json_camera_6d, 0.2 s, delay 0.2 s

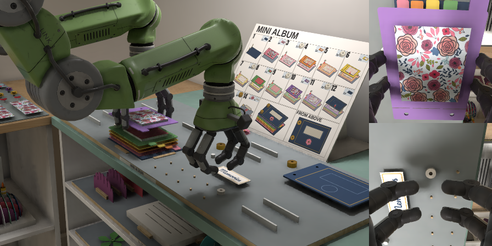R 64 93 1035, -1 95 32, -82 18 -55, 24, tips 18 -20 131, 18 20 130, -18 19 130, -18 -19 131. L -100 -13 1271, 0 96 28, -82 17 -55, 104, tips 18 61 147, 18 -59 147, -18 -59 147, -18 60 147. Base. Camera 1277, 1 -95 -32
{"right": {"position": [0.064, 0.093, 1.035], "rotation": [0.574, 0.266, -0.775, -0.819, 0.179, -0.545], "gripper": 0.024, "thumb": [0.018, -0.020, 0.131], "index": [0.018, 0.020, 0.130], "middle": [-0.018, 0.019, 0.130], "ring": [-0.018, -0.019, 0.131]}, "left": {"position": [-0.100, -0.013, 1.271], "rotation": [0.577, 0.227, -0.785, -0.817, 0.165, -0.553], "gripper": 0.104, "thumb": [0.018, 0.061, 0.147], "index": [0.018, -0.059, 0.147], "middle": [-0.018, -0.059, 0.147], "ring": [-0.018, 0.060, 0.147]}, "base": [0.000, 0.000, 0.000]}

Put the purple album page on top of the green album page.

{"right": {"position": [0.064, 0.093, 1.035], "rotation": [0.574, 0.265, -0.775, -0.819, 0.179, -0.545], "gripper": 0.024, "thumb": [0.018, -0.020, 0.131], "index": [0.018, 0.020, 0.130], "middle": [-0.018, 0.020, 0.130], "ring": [-0.018, -0.019, 0.131]}, "left": {"position": [-0.099, -0.009, 1.273], "rotation": [0.577, 0.229, -0.784, -0.817, 0.166, -0.553], "gripper": 0.089, "thumb": [0.018, 0.051, 0.149], "index": [0.018, -0.041, 0.149], "middle": [-0.018, -0.042, 0.149], "ring": [-0.018, 0.039, 0.148]}, "base": [0.000, 0.000, 0.000]}
